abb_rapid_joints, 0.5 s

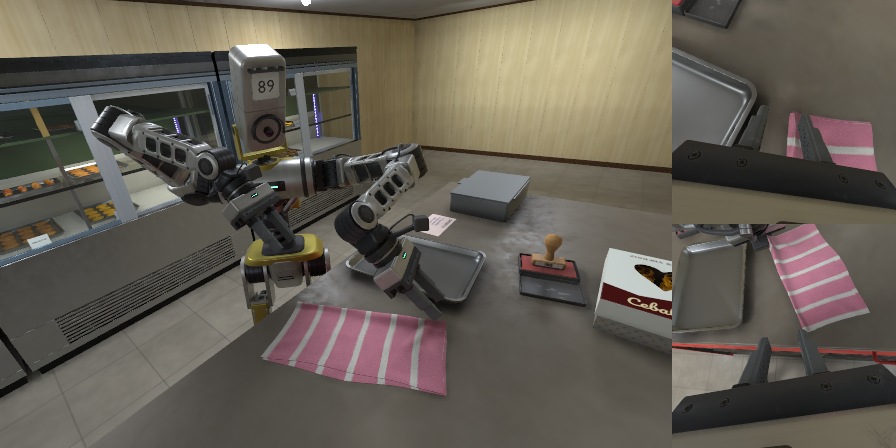R joints 141 15 -122 100 -48 33 8, 452 75 129, 34 56 -75, 85 -52 0, 36. L joints 111 36 -113 78 -115 93 102, 594 350 42, 32 62 -72, 89 -45 0, 39. Torso joints 465. Camera 1039 165 445, -90 4 -44, 8 99 -8
T_ROB_R: MoveAbsJ [141.2,15.4,-121.7,100.3,-47.7,32.6,8.3], vmax, fine, tool0;
T_ROB_R: g_MoveTo 35.8;
T_ROB_L: MoveAbsJ [110.7,35.7,-112.6,77.6,-114.6,93.0,101.6], vmax, fine, tool0;
T_ROB_L: g_MoveTo 39.4;
Set_torso [465.1];

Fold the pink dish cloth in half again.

T_ROB_R: MoveAbsJ [141.3,15.4,-121.7,100.3,-47.7,32.6,8.3], vmax, fine, tool0;
T_ROB_L: MoveAbsJ [116.0,43.1,-110.7,91.6,-118.0,86.1,90.5], vmax, fine, tool0;
T_ROB_L: g_MoveTo 43.4;
